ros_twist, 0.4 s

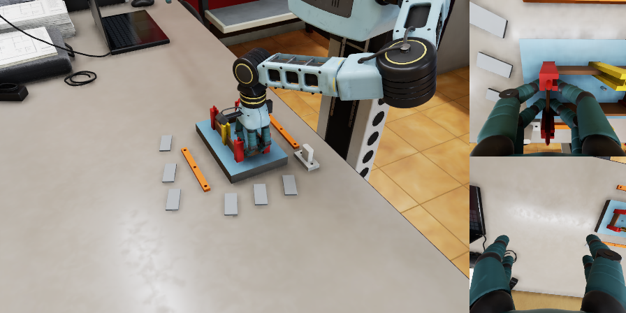R 382 -360 313, 0 0 -100, 0 100 0, 112, tips 19 -66 131, 19 66 131, -19 66 131, -19 -66 131. L 413 103 59, 0 0 -100, -18 -98 0, 4, tips 19 10 132, 19 -9 132, -19 -10 132, -19 10 132. Camera 869 690 680, -42 -62 -66, -82 58 -2

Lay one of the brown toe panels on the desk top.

right_twist: {linear: {x: 0.000, y: 0.000, z: 0.000}, angular: {x: 0.00, y: 0.00, z: 0.00}}
right_gripper: {position: 0.112}
right_thumb: {thumb_x: 0.000, thumb_y: 0.000, thumb_z: 0.000}
right_index: {index_x: 0.000, index_y: 0.000, index_z: 0.000}
right_middle: {middle_x: 0.000, middle_y: 0.000, middle_z: 0.000}
right_ring: {ring_x: 0.000, ring_y: 0.000, ring_z: 0.000}
left_twist: {linear: {x: 0.001, y: 0.002, z: 0.144}, angular: {x: 0.00, y: 0.00, z: 0.00}}
left_gripper: {position: 0.000}
left_thumb: {thumb_x: 0.000, thumb_y: -0.033, thumb_z: -0.014}
left_index: {index_x: 0.000, index_y: 0.029, index_z: -0.019}
left_middle: {middle_x: 0.000, middle_y: 0.046, middle_z: -0.021}
left_ring: {ring_x: 0.000, ring_y: -0.040, ring_z: -0.019}
